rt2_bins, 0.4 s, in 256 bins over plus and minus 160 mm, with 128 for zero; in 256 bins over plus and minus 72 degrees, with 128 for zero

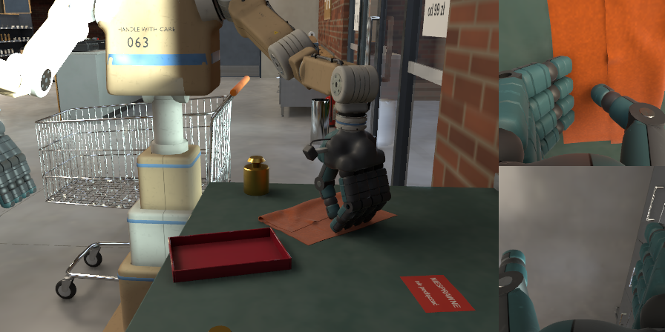R 661 -242 77, 0 0 -100, 0 100 0, 156, tips 0 -96 181, 43 93 184, 14 93 184, -14 93 184, -43 93 184. L 614 528 28, -3 -3 -100, -76 -65 4, 24, tips 0 27 181, 43 -23 183, 14 -23 183, -14 -23 183, -43 -23 183. Camera 1566 424 401, -96 -9 -28, -9 100 -1

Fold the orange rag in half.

0 128 128 128 128 128 128 0 128 128 128 128 128 128 128 128 128 128 128 128 128 128 128 121 131 128 128 128 123 215 128 128 128 128 128 128 128 128 128 128 128 128 128 128 128
